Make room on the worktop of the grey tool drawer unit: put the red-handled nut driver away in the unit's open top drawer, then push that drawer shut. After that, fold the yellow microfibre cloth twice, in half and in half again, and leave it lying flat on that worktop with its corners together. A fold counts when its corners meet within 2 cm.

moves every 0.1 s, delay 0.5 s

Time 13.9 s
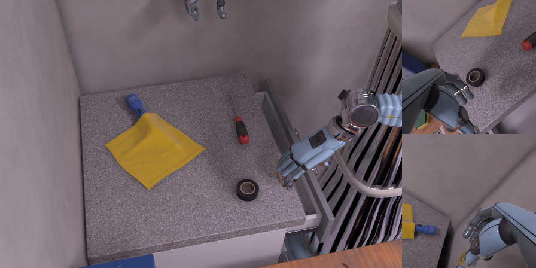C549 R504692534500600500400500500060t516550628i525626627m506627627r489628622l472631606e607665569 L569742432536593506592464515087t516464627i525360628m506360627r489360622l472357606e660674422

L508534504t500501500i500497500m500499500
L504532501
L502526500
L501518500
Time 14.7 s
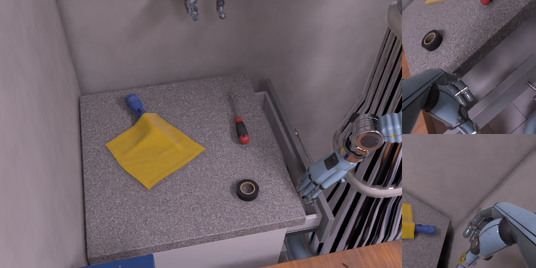C549 R504692534500600500400500499060t516551628i525627627m506627627r489628622l472631606e607665569 L588771439548587508587451512079t516458628i525363628m506363627r489362622l472359606e664675429

L524500505
L530501507i500504501
L531502507500500498500i500505501
L529502506i500506501m500504501
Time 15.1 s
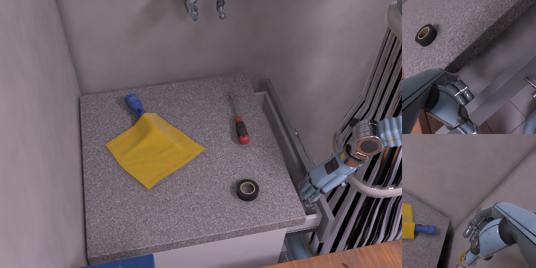C549 R504692534500600500400500499060t516551628i525627627m506627627r489628622l472631606e607665569 L589775440548588508587452512080t516459628i525363628m506363627r489362622l472359606e662676430

L523501505
L516501504i500505501
L509501502
L504500501i500503500m501501500
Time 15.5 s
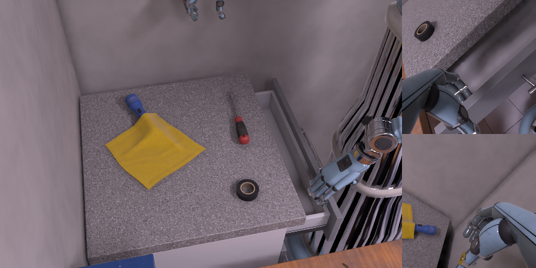C549 R504692534500600500400500499060t516551628i525627627m506627627r489628622l472631606e607665569 L599775442547588507587453513083t516459628i525359627m506360627r489362622l472359606e671674431

hold
hold
L501500500
L497498499
